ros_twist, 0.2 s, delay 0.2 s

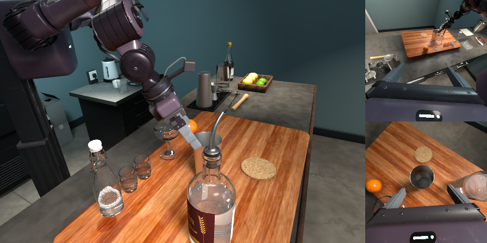R 464 -581 211, 50 -5 -87, -9 -100 1, 110. L 418 88 446, 23 -78 -58, -94 -33 7, 110. Camera 327 -1044 495, 22 86 -47, 96 -27 -4

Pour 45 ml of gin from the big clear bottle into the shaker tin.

right_twist: {linear: {x: -0.125, y: -0.161, z: 0.072}, angular: {x: -0.03, y: -0.35, z: 0.08}}
right_gripper: {position: 0.110}
left_twist: {linear: {x: -0.001, y: -0.002, z: 0.000}, angular: {x: 0.00, y: 0.00, z: 0.00}}
left_gripper: {position: 0.110}
